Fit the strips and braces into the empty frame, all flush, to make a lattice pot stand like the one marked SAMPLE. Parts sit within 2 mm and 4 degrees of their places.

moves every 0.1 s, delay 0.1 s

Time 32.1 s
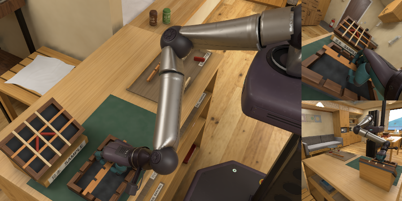C547 R468695363465592514419462544011t517527607i518564608m506544567r490541560l478540554e522622425

Rm500500505l501499503
Rt500497500m500500505l501498503
Rm500500504r500500502l501499503
Rr500500502l500500502
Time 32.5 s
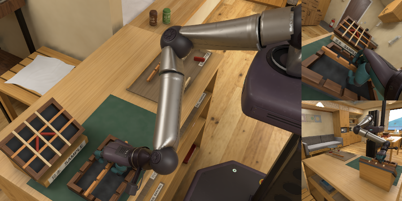C547 R468695363465592514419462544017t517524607i517569608m506543572r490541562l479539557e522622425

Rr500500502
Rr500500502l500500501
hold
hold
Rr500499501
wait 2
R501497500
R501494500
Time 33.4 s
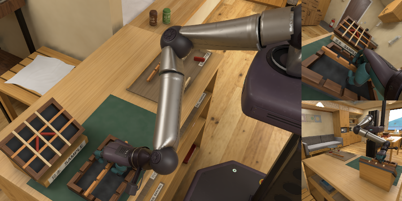C547 R468695363465592514419462544017t517524607i517569608m506543574r490540566l479539559e522622425

R501490500499500498500
R501487501498500496500
R502484501497501493500
R503483502496501490500
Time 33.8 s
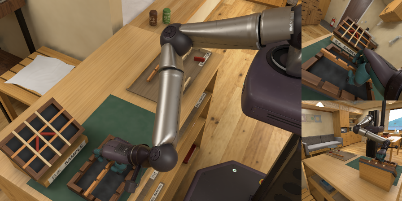C547 R468692362468594513417466545017t517524607i517569608m506543574r490540566l479539559e522619427

R503484502494502486500
R503486502493502483500e504493515
R503488503493502482500
R503490503493502483500
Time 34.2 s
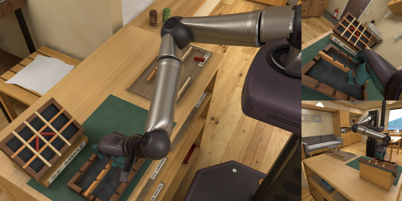C547 R469688363485599506414484549018t517524607i517569608m506543574r490540566l479539559e523617431

R503492502494501486500
R502495501495501489500
R502497500
hold
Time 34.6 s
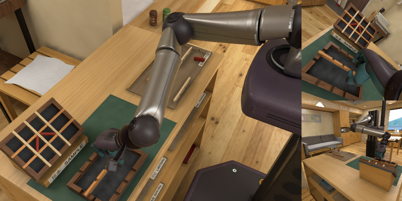C547 R470686363499600500414499550018t517524607i517569608m506543574r490540566l479539559e524615433

R501499501499500499500
R501499501
hold
hold
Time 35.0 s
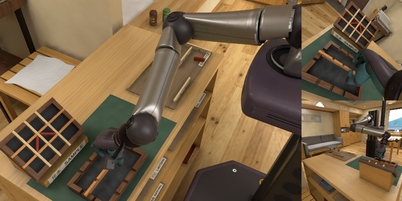C547 R470686363500600500414500550018t517524607i517569608m506543574r490540566l479539559e524615434

Rt500500501i500501502m500500501
Rt501495508i500508510m499501512
Rt501482516i501522516m498514535
Rt501471516i504530513m499537547
Rt498471508i506525505m501557537
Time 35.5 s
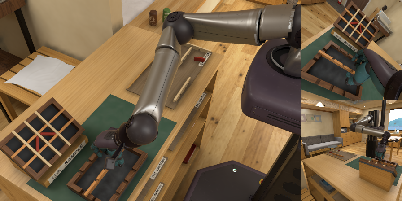C547 R470686363500600500414500550052t518507623i518592625m505556609r490540566l479539559e524615434

Ri506513500m502543517
Rt497492498i504505499m502528502
Rm500512499
Rm500507499
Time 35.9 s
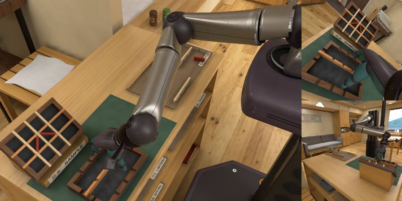C547 R470686363500600500414500550096t515489623i524604625m506604626r490540566l479539559e524615434

hold
hold
Rt500509501i500495500m500492500
R501500501t500515501i500490500m500488500
R501501501t500515501i500490500m500488500
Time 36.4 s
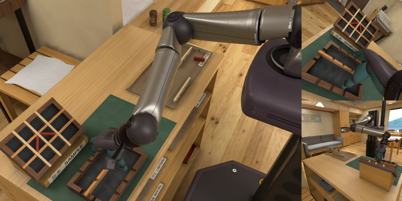C547 R470686363500600500414500550093t515493624i524600626m506602625r490540566l479539559e524615434

R501502501t500512500m500488500
R501504500t500513500i500492499m500488500
R502505500t500514500i500489500m500488500
R502507500501500500500t500513500i500489500m500488500
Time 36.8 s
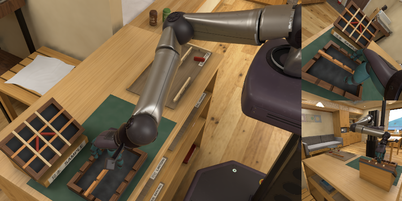C547 R470687363500600500414500550061t515511624i524588625m506586625r490540566l479539559e524616434

R501508500t500510500i500488500m500488500
R501509500t500509500i500488500m500488500
R501510500t500509500i500488500m500488500e502508497
R502508500t500508500i500488500m500495500
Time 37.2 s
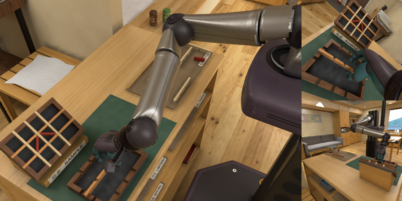C547 R470690363500600500414500550033t515524625i524573626m506571626r490540566l479539559e524617433

R502506500t500503500i500494500m500494500
R501503500t500499500i500499500m500499500
Rt500504499i500498499m500496499r500500499l500500499
Rt500502500i500498500m500498500r500500501l500500501
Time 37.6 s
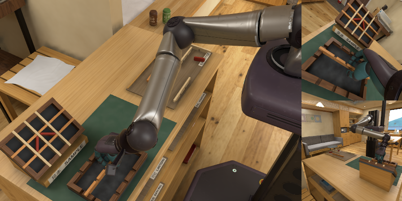C547 R470692363500600501414500550022t515528625i524566626m506565626r490540566l479539559e524618432

Rt500504499i500497499m500498499r500501500l500501500
Rt501506498i499496499m500497499r500500497l500501498
Rt500499500i500500501m500501500r499500500l501500500
Rt500498501i500501501m500501501r500500501l500499501
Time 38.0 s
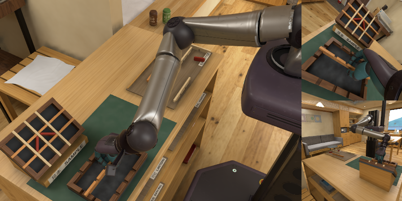C547 R470692363500600501414500550013t516534623i523561625m506562624r490540564l479540558e524618432

Rr500500502l500500501
Rt500500501i500498499m500499500
R502499500t500505499i500495499m500497499r500500498l500500498
Rt500503499i500498499m500498499r500500499l501500500
Rt500506498i500498499m500497499r500500498l501500499
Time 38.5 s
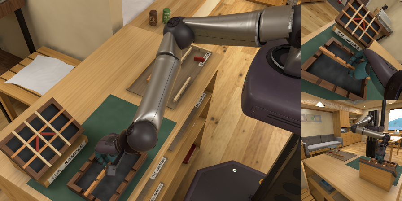C547 R471692363500600501414500550011t515534624i524559625m506561625r490540565l479539558e524618432

Rt500501500i500501500m500500501r500500501l500500501
Rt500503499i500499500m500499500r500500499l500500499
Rt500500501i500498501m500497501r500500502l500500501
Rt500501501m500495500
Ri500497500
Ri500495500m500495500
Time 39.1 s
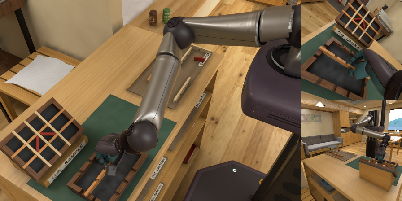C547 R471692363500600501414500550007t515536624i524558625m506557625r490540566l479539559e524618432

Rt500499500m500500499
Rt500502499i500501500m500499499
Rt501508498i499500499m500498499r500500498l500500499
Rm500497499r500500497l500500497
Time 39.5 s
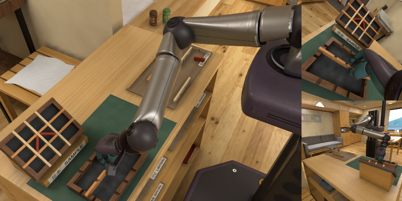C547 R471692363500600501414500550006t515535624i524556626m506556625r490540566l479539559e524618432

Rt500506498i500498499
Rr500500497
Rr500500497l501501498
Rt500505499l501501498
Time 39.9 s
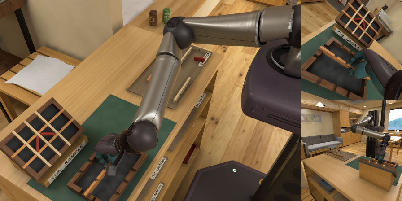C547 R471692363500600501414500550005t515537624i524557625m506556625r490540563l479539556e524618432

hold
R501498500r500501498l500501498
R501497500
R500497501
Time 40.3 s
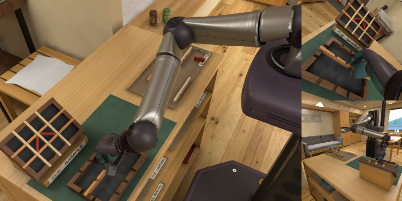C547 R471692363500600501414500550005t515537624i524557625m506556625r490541560l479541554e524618432

R499498502
R497498503500500501500
R495499504
R493499505501500502500
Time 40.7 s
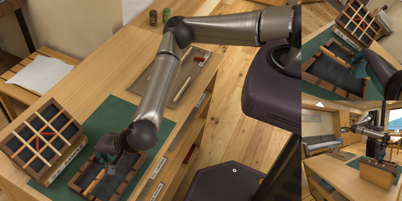C547 R470692363500600501414500550005t515537624i524557625m506556625r490541559l479541553e524618432

R493500505
R494500504500499502500
R496500503
R498499503500500501500
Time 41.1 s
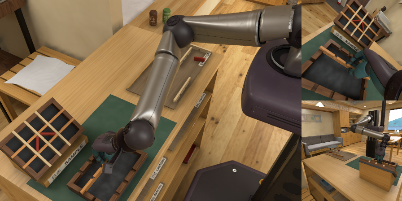C547 R467692365498600501413498550005t515537624i524556625m506556625r490541559l479541553e524617433

hold
hold
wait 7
R500500501500499500500
hold
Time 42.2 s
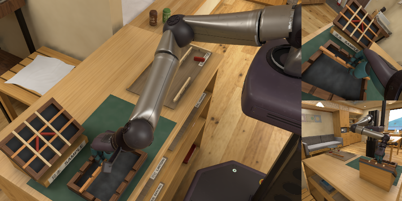C547 R467692365498600501413497550005t515536624i524556625m506556625r490541559l479541553e524617433

R500499501499499499500
hold
hold
hold
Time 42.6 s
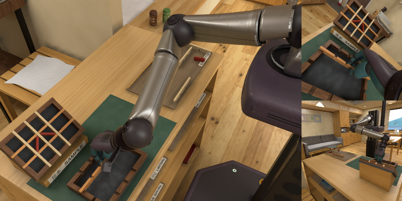C547 R466692365499600501413498549005t515537624i524556625m506556625r490541559l479541553e524617433

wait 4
R501500501
R501502501
R501503501t501505498m500496498r500501499
R501503501
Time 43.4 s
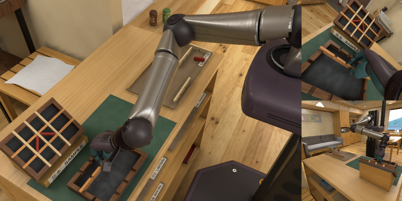C547 R466692366499600501413499549005t515536624i524556625m507556625r490541559l479541553e525617433

R501503500
R501503500
R502503500
R502503500
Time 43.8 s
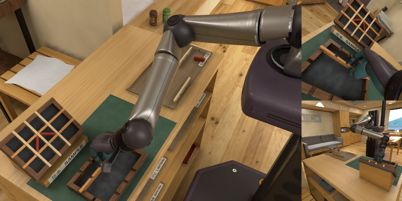C547 R466694366499600501413499549005t516536624i524556625m507556625r490542559l479541553e525618433

R502503500
R501503500
R501502500
hold
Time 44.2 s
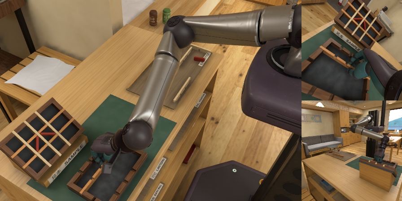C547 R467695365499600500413499549005t515536624i524556625m507556625r490542559l479541553e525618433

R501501501
R501499500
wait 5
Rt501503500i499499500m499497499
Rt500501500i500499500m500499500
Rt500499500i500501500m500501500
Rt500497500i500503500m501503500
Ri500503500
Rm500502500
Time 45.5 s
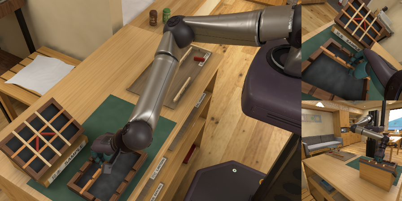C547 R466695365499600501413499549009t515534624i524559625m507558625r490542559l479541553e524618433

Rt500498500
hold
Rt500495500i500503500m500505500r500500501l500500501
Rt500494500i500504500r500500503l500498503
Rt500494500r500500504
Rt500495500m499502500l500499502
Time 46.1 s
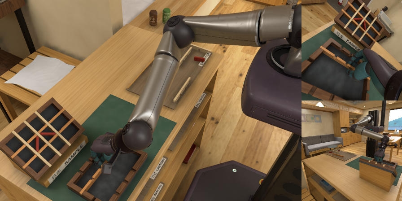C547 R466695365499600501413499549018t515529624i524563625m507563625r490542561l479540555e524618433

R501499501i500501500l500500502
R501497501t500499500r499500502
R501494501r500498503l501500503
R501490501t500505500i499498500m500499500l501500502
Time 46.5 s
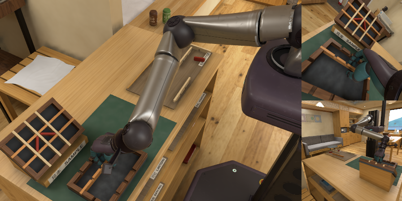C547 R467694365499600501413499549023t515526624i524564625m506563625r490542564l478539557e524618433

R501488500t500506499i499497499r500500498l500500499
R501487500r500500497l500500497
R501488500t500500501i501502501m500502501r500500501l500500501
R501491501i501503501r500500502l500500502
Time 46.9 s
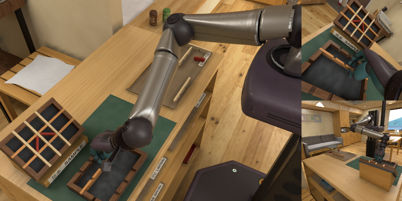C547 R467691365499600501413499549015t515531623i523561624m506562625r490540563l479539557e524615434

R501494501r500500502
Rr500500501l500500501
hold
hold
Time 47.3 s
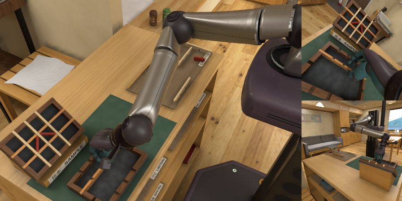C547 R466689366499600501413499549020t515529625i524564625m506565626r490540566l478539560e524615434

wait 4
R502499500t500506500i500495500m500494500
R503500500
R504500499t500506500i500494500m500494500
R506500498
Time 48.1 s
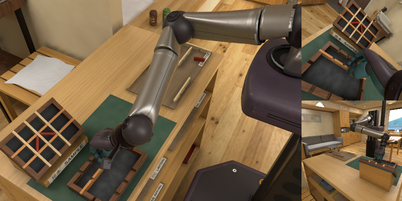C547 R467689365499600501413499549009t515535625i524559626m506559626r490540566l478539560e524615434

R506499497t500506498i499497499m500497499r500500499l500500499
R505499498t500502499m500499499r500500501l501500500
R503500499t500505498i499497499m500497498r500500499l501500499
R502501500t500504499r500500497l500500497
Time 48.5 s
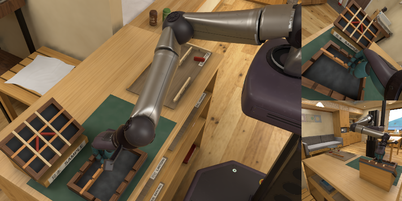C547 R468689365499600501413499549002t515539623i523556625m506556625r490540566l479539559e524615434

R501502500l500500497
R501502500m500499500r500500497
R501502500r500500497l501501498
R502502500l500501498e502505500
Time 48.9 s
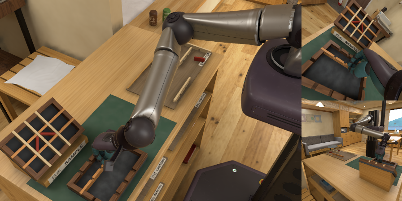C547 R468690364499600501413499549000t515542623i523554624m506554624r490540562l479540556e524615433

R502503500r500501498l500501498
R502504500
R502505501r499501499l500500499
R502506500
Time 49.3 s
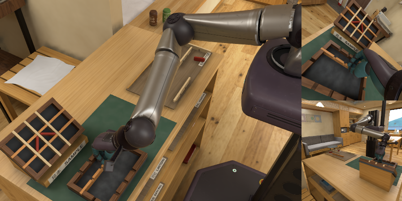C547 R468690365498600501413498549000t515542623i523553624m506554624r490541559l478540554e524616433

hold
R501499500500500500500r500501499
R502499500
hold
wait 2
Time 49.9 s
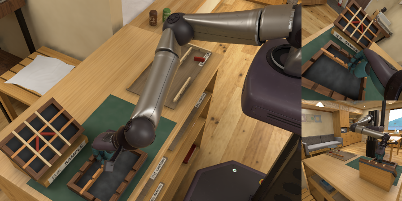C547 R468690364498600501413498549000t515542623i523554624m506554624r490542559l478540554e524616433

hold
hold
R502500500500500499500
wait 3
R502499501
R502495500
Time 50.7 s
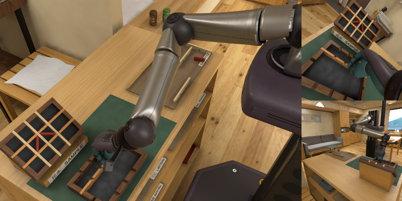C547 R468690364499600501413499549000t515542623i523554624m506554624r490542559l478540554e524616433

R502490501
R503483507t500499500r500499502l501500501
R505479515t500495501i501502501m500503501r500500503l501499504
R509477528t500493502i501504501m500504502r500499506l500499504e513488529
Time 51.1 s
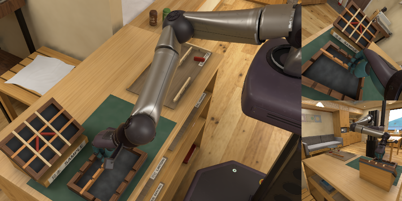C547 R469686366499600501413499549000t515541623i523555625m506555624r490541560l479540555e524613436

R514479539500499500500t500492501i501506500m500506501r500499505l500499502
R518483551i500504500l500500502
R520487559500499500500t500495500i500504500m500505500r500500502e537485551
R522492562r500500501
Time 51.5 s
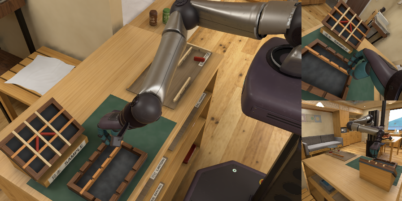C547 R474680381499600500413499549012t515533624i524561625m506561625r490540565l478539558e533608450

R522496563500499499500t500497500i500503500m500503500l500500501e547487549
R523498563
R523500563t500498500i500502500m500502500e554484543
R523500564500499500500t500498500
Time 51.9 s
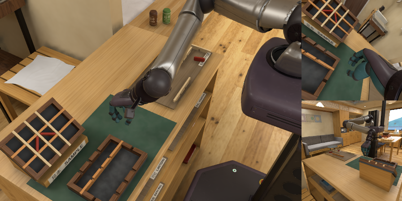C547 R481679402499600500412499548018t515530624i524563625m506564625r490540566l478539559e549603465

R523501564500499500500e558482535
R523501564
R522500563e559480526
R522498564500499499500e558477521
